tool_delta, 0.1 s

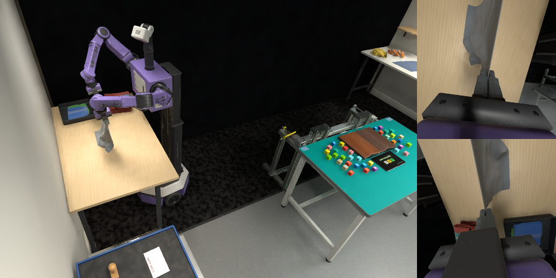R -698 1168 1702, 21 98 -6, -88 16 -45, 2. L -579 1169 1464, 3 96 28, 88 -16 45, 6. Base. Camera 2219, 5 65 76, 100 -8 0

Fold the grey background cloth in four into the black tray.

R490470527507498501498 L491529527493501498494
